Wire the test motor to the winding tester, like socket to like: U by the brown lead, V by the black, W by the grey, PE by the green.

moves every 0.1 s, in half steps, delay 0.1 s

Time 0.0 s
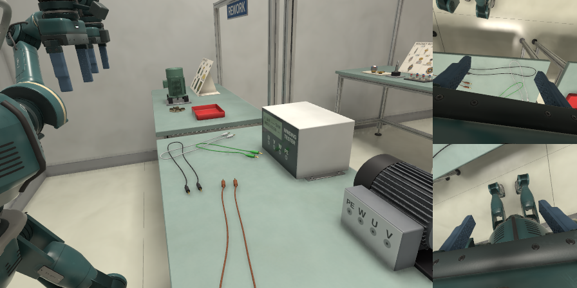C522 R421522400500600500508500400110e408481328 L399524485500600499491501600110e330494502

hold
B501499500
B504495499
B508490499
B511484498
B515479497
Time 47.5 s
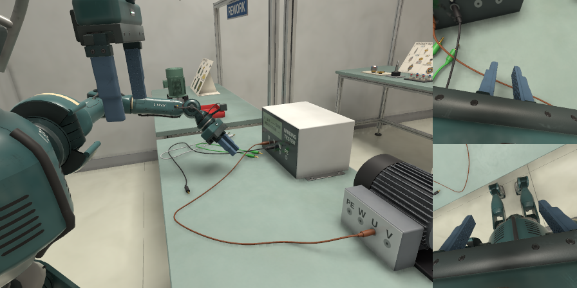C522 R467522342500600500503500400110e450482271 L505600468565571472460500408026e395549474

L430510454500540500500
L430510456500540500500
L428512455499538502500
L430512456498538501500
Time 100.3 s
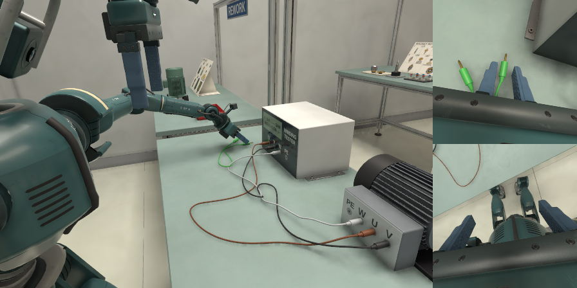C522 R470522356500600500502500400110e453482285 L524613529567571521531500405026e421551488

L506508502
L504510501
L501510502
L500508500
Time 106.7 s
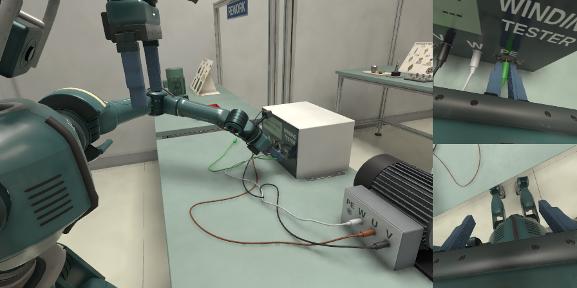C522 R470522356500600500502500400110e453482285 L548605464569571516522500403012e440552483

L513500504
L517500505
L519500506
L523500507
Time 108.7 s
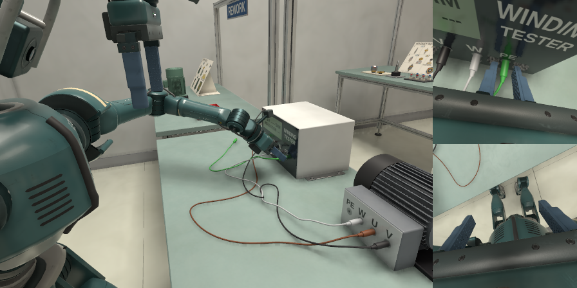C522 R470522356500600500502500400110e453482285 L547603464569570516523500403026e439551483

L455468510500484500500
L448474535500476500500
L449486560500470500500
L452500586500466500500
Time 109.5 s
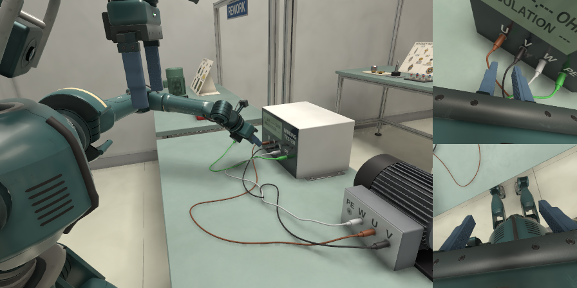C522 R470522356500600500502500400110e453482285 L528600494556571543562499421026e424550488

L458516609500466500500
L458516609500464500500
L459514607500464500500
L459516605500464500500
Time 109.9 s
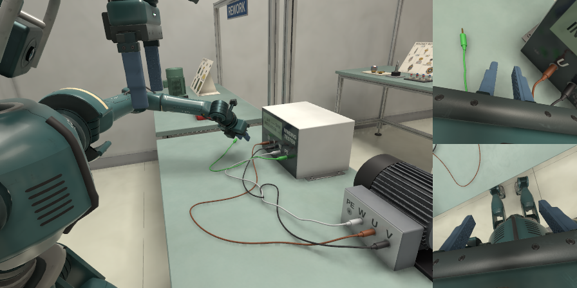C522 R470522356500600500502500400110e453482285 L520603515544571555578499438026e421550488

L463520598502466501500
L472526581502468501500e524502497
L480530561500472500500e533504495
L491526537500480500500e529508494
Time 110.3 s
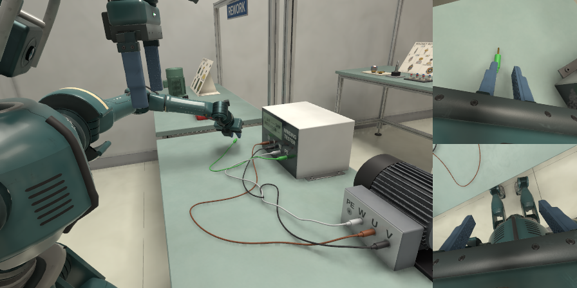C522 R470521356500600500502500400110e453482285 L513608535529571564591500459026e423550488

L497522518500486500500e524510495
L499512504e513502498
hold
hold
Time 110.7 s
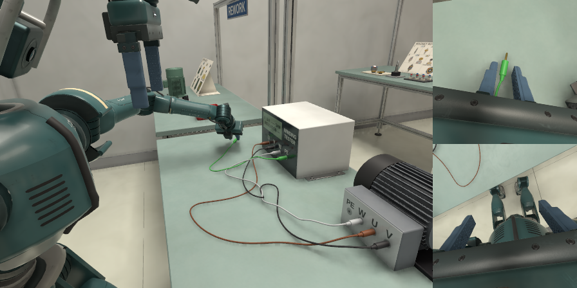C522 R470522356500600500502500400110e453482285 L512612538523571566594500467026e428551487

L500500500
hold
L501504502
L503506505502502501500
L504508507
L504508507500504500494
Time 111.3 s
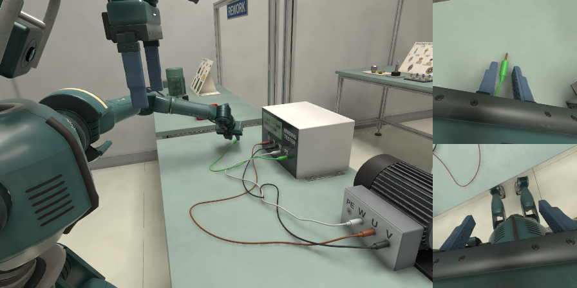C522 R470522356500600500502500400110e453482285 L512613539524571567594500466026e428552487

L503508505
L500506506
L501508504
L502508501
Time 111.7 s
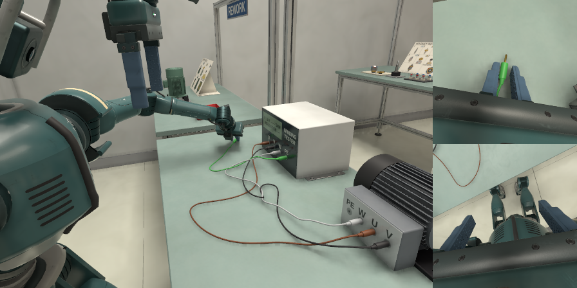C522 R470522356500600500502500400110e453482285 L513615540525571566594500465020e429552486

L500508500
L500506500502500501500
L500506500
L500508500
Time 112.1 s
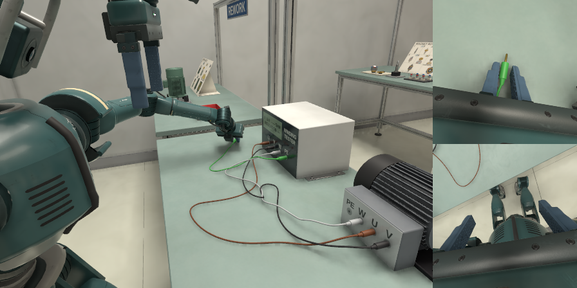C522 R470522356500600500502500400110e453482285 L513616540525570567594500465019e430553486

L500500500
hold
hold
hold
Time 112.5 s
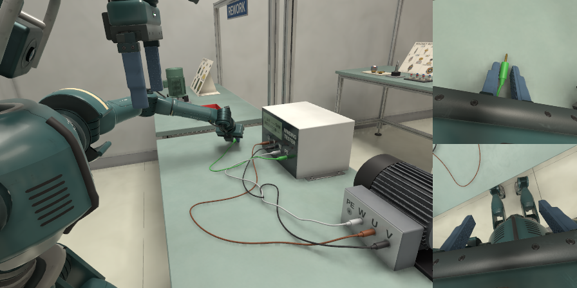C522 R470522356500600500502500400110e453482285 L513616540525570567594500465020e430553486

hold
hold
L500500500500500500480
hold
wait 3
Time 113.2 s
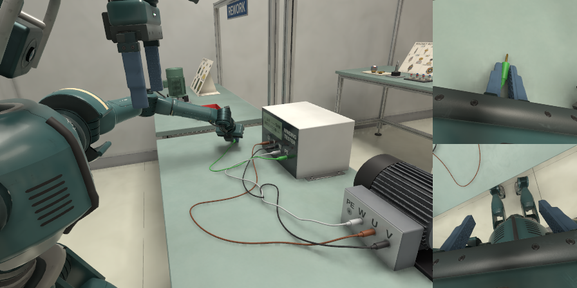C522 R470522356500600500502500400110e453482285 L513616540525570567594500465011e430553486

hold
L500490500
L499476496500502500500
L497458480498506499500
L496448463498508499500
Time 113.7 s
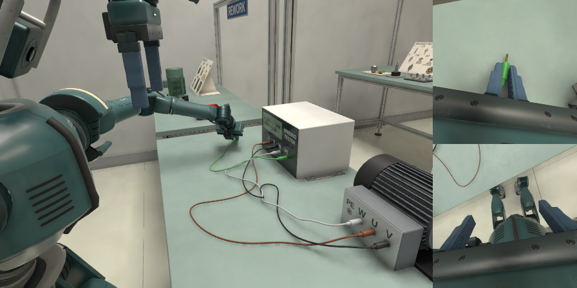C522 R470522356500600500502500400110e453482285 L513611539526570566593500463011e427551487

L495450438500512500500
L493462417500516500500
L491474402500516500500
L490482391500516500500
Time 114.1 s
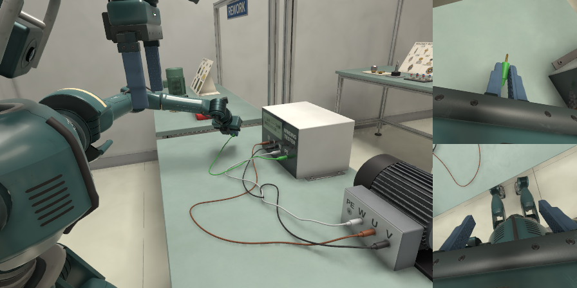C522 R470522356500600500502500400110e453482285 L511602522534570563588500453011e418549489

L491488387500518500500
L491488389499518502500
L491488387499516502500
L496490386500516500500
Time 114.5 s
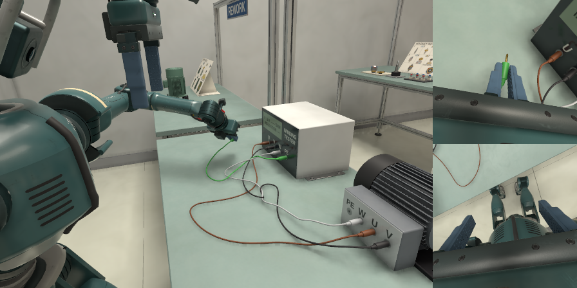C522 R470522356500600500502500400110e453482285 L509599501540570559582500443011e415548489

L506492387500518500500
L513496385499518502500
L522498388499516502500e559504492
L529498388500516500500e571504485
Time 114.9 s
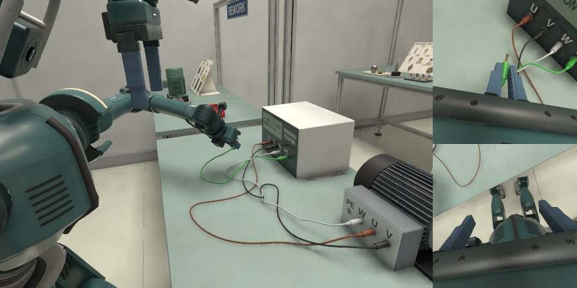C522 R470522356500600500502500400110e453482285 L510597476547570553575500433011e420549489

L532498389500518500500e577504479
L532500389500518500500e578506475
L530498390498518499500
L530498390498518499500
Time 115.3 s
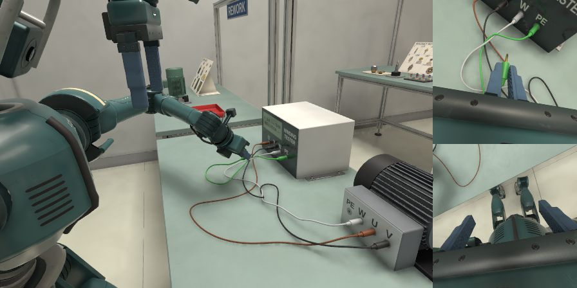C522 R470522356500600500502500400110e453482285 L517597452554570547565500424011e436550484

L532498389499516502500
L532500389500516500500
L538502392500518500500e577502443
L542502400500518500500
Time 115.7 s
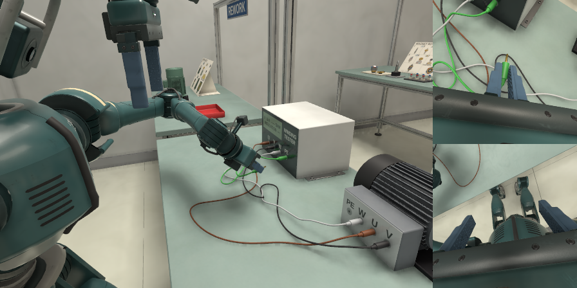C522 R470522356500600500502500400110e453482285 L524596428559570539555500417011e454552475

L549502402498518499500
L552506407498518499500
L553508411500518500500
L555508410500518500500
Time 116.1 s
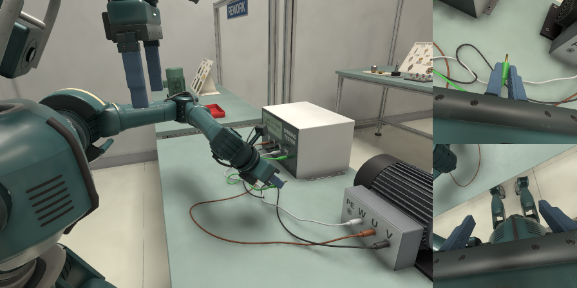C522 R470522356500600500502500400110e453482285 L535597407564571531544500410011e468553462

L555506410498518499500e543500431
L557508412498518499500e539496430
L559512427501518498500e531502438
L562518445501518498500
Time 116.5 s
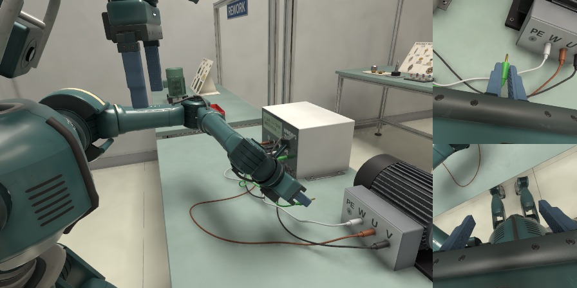C522 R470522356500600500502500400110e453482285 L547599388567571523532500405011e478554447

L560522472498514499500
L554522493498510499500
L541516502498506499500
L526510505500504500500
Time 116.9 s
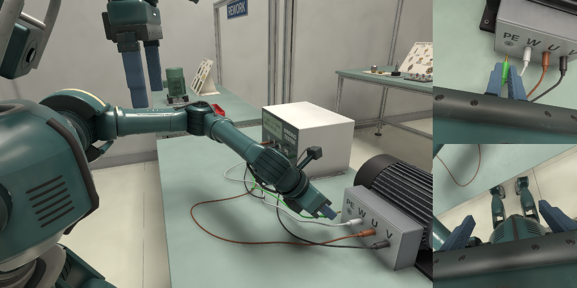C522 R470522356500600500502500400110e453482286 L560604382569571516523500403011e482556438

hold
hold
L499500502
hold
hold
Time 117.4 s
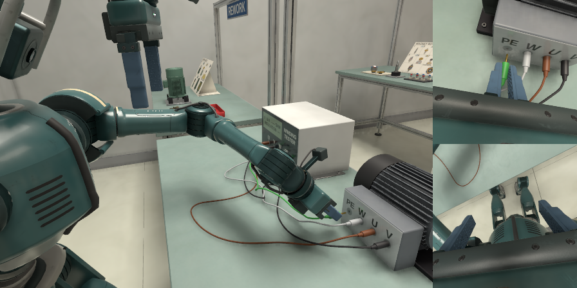C522 R470522356500600500502500400110e453482286 L561605383569571516522500402011e482557438

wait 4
L502498501
L506498502
L510498503
L510498503
